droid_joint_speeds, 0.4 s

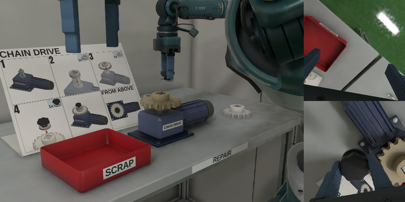R joints 108 66 -102 119 -82 90 -165, 390 -278 1021, 0 0 -100, -60 80 0, 42. L joints -23 131 46 118 130 -85 51, 348 229 1153, 0 0 -100, 0 100 0, 110. Torso joints 409. Base. Camera 75 676 1183, 35 -90 -25, -93 -36 -1

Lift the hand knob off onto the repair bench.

[-0.91, 0.21, 0.91, -0.10, -0.29, 0.23, -0.28, 0.70, 0.00, 0.00, 0.00, 0.00, 0.00, 0.00, 0.00, 0.00, 0.000, 0.000, 0.000, 0.000]
